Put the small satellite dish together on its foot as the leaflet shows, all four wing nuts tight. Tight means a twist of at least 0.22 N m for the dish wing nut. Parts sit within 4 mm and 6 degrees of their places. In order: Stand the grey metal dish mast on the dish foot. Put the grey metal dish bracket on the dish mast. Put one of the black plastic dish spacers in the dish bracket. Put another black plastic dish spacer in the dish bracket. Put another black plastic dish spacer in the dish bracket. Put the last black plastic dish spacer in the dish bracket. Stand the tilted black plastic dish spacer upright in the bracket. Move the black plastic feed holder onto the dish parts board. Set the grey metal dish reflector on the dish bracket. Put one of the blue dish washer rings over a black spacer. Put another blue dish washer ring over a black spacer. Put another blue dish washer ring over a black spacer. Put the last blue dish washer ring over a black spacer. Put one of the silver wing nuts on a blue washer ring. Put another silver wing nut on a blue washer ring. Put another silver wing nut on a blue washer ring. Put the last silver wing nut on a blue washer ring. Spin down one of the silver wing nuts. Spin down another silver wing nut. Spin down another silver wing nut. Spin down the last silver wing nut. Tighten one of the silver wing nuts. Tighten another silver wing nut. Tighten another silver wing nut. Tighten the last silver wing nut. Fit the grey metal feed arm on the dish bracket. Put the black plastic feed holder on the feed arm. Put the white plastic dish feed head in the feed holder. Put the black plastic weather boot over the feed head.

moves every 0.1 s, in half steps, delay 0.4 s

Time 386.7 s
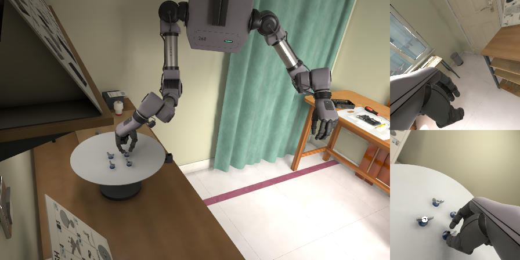C530 R445673497501600500403501475006t515532625i522562626m505544574r489540566l473537560e485638583 L632637496500600500485500599023t515472624i522434625m505435625r489460566l473462560e646619595

R500498500502558501500t501506498i500495498m500500498r500500498l500500498
R502500501500558500500t501506498i500496498m500500497r500500497
R501500503500558500500t501504499m500500497r500500497l500500498
R501500503502554501500t503504499i500495499m500500497r500500497l500500498
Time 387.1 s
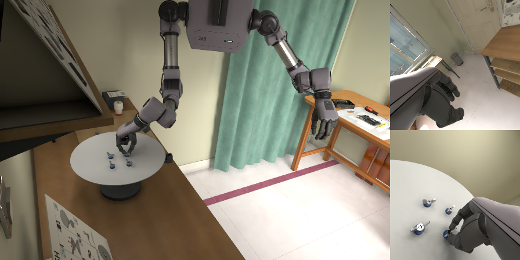C530 R445674497500600500400500510000t515536624i521558625m505544574r489540566l473538559e485636576 L632637496500600500485500599023t515472624i522434625m505435625r489460566l473462560e646619595

R501500503503536499500t504505499m500500497r500500497l500500498
Rt505507498i499494498m500500497r500500497l500500498
Rm500500497r500501497l500501498
Rt506506499m500500497l500501498
